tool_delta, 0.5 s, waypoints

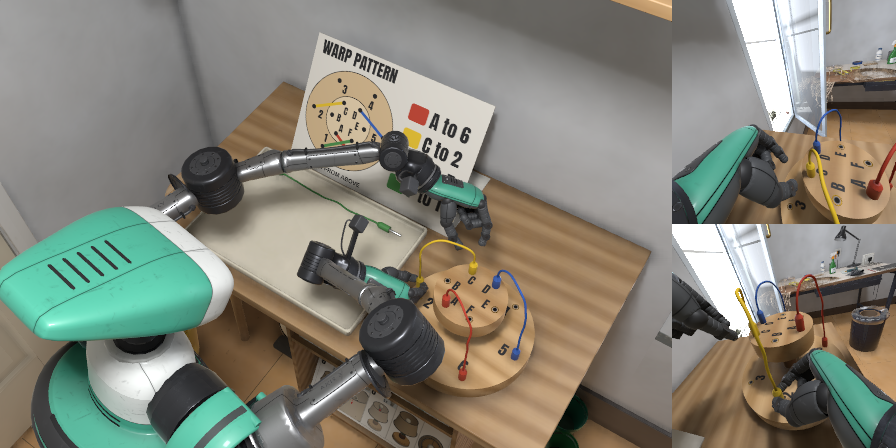R 95 1264 787, 56 66 51, 66 2 -75, 1, tips 16 35 124, 17 58 125, 7 45 63, -10 43 56, -22 42 51. L 189 1166 813, 17 88 -44, -98 17 -5, 14, tips 15 -26 125, 15 -68 126, 6 -43 74, -10 -40 66, -21 -39 59. Base. Camera 1356, -4 80 59, 100 5 0

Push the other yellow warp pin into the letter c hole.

R497499500500500500499t504526489i504474487m500500500r500500500l500500500 L500500501500501499499i500500500m500500500r500500500l500500499 B500500500
